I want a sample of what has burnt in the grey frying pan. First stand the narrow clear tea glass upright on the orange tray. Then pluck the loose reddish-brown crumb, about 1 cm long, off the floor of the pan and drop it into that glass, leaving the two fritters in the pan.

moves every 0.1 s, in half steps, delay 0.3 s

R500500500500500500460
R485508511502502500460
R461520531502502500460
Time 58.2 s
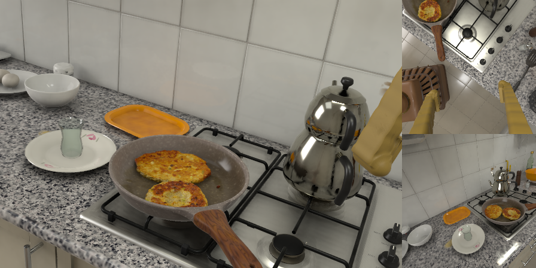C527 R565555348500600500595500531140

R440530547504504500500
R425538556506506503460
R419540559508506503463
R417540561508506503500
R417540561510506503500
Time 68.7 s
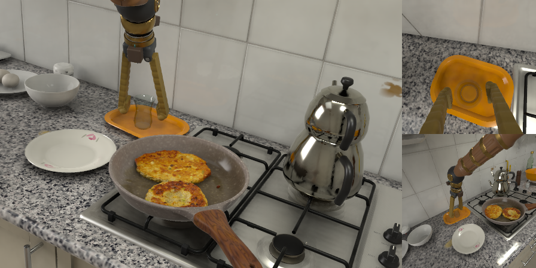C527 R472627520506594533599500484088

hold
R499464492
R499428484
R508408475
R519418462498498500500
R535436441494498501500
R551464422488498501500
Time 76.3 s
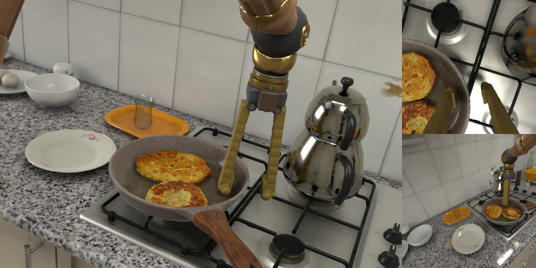C527 R534627436493600500600507496056

R500510500501500530500
R500506500502500524500
R498504500500500518500
hold
hold
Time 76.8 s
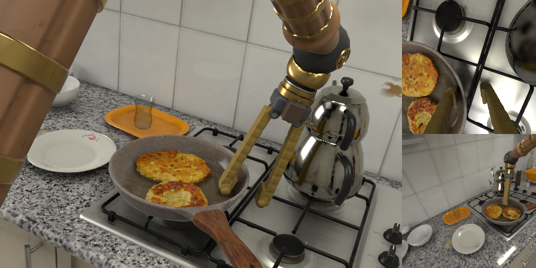C527 R533629436469595501595531496056

R502500498
R504502498
R504500500
R504500500
hold
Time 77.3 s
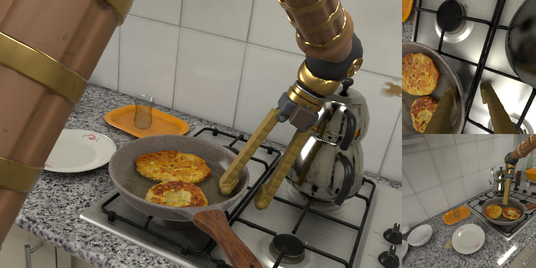C527 R534629436466594501594534496056

hold
hold
R502496498499500484500
R504490498499500470500
R504488500499500462500
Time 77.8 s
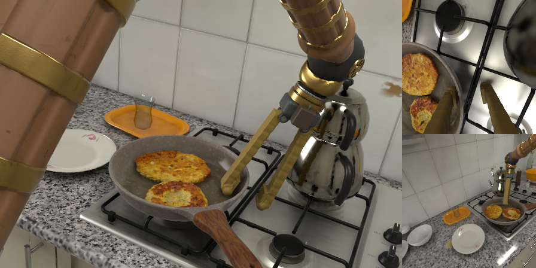C527 R534629436467595501594533496058

R504488502499500462500
R504486500499500462500
R502486500499500462500
R500488500499500462500
R500488500499500466500
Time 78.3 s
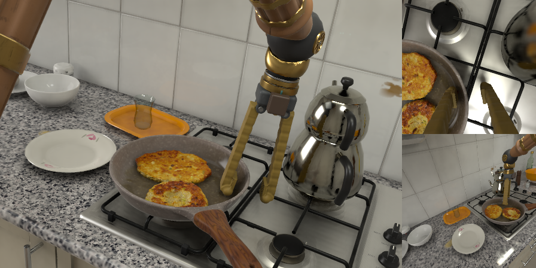C527 R535627436498600500600502496057

R500492500498500478500
hold
hold
hold
R500496498499500484500
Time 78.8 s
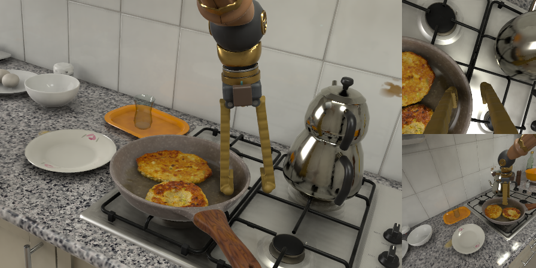C527 R535624436521598499598479496056

R500492498499500470500
R498490500499500464500
R498488500499500462500
R498488502499500462500
R496490502499500464500
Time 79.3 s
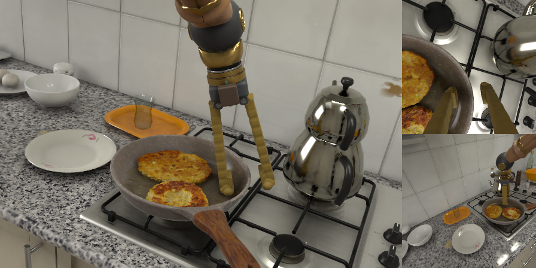C527 R535622436541591498591459496056

R498494502500500478500
R500498500499500492500
hold
hold
R496500500499500506500
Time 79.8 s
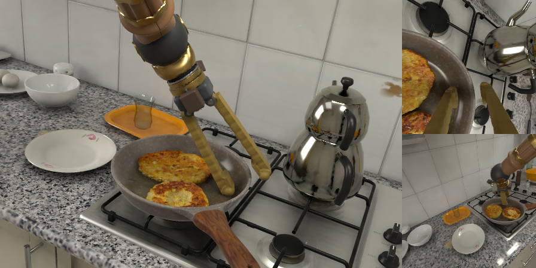C527 R534621436559581498581441497056

R492502499501500512500
R496504500502500524500
R500508500501500532500
R504510500501500536500
R504510500501500538500
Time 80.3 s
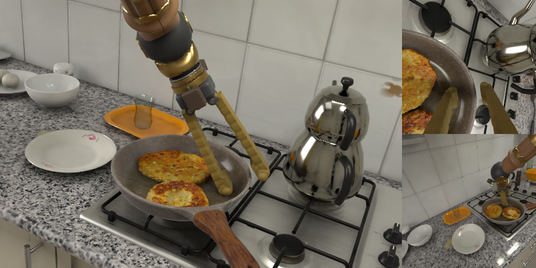C527 R533621436548587498587451496056

R504510500501500538500
R502512500501500538500
R502512500503500538500
R500512500503500536500
R500506500502500522500
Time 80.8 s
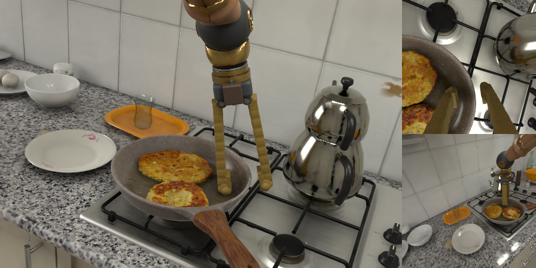C527 R534625436516599498599484496056

hold
hold
hold
R500506500499500516500
R500510500499500530500
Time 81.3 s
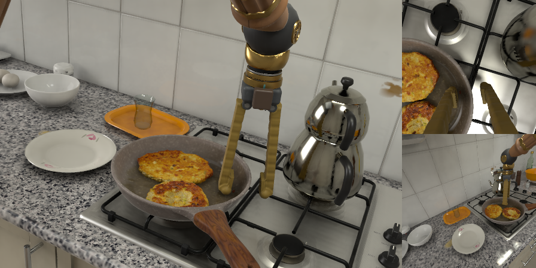C527 R534626436502600500600498496056

R500512500501500536500
R500510500501500534500
R500512500501500532500
R498508500502500528500
R500504500501500516500
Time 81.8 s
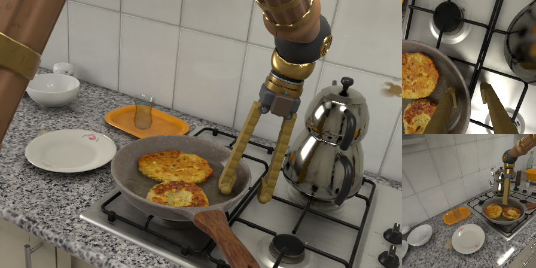C527 R534629436476597500597524496056

R500500500501500506500
hold
hold
hold
R502500500
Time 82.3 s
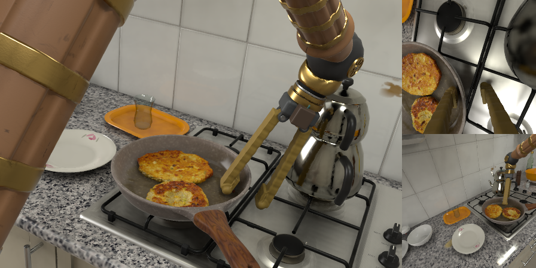C527 R534629436466594501594534497056

R504502500
R504502498
R504500498
R498500500
hold
hold
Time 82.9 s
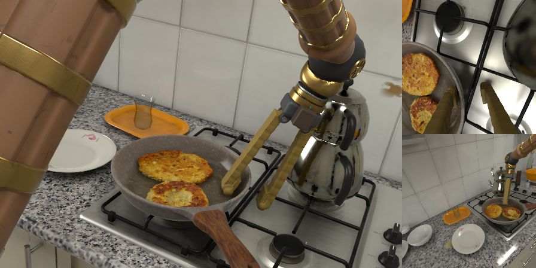C527 R535630436466594501594534497056

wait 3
R502498500
R504498500
R506500499
hold
R502498500
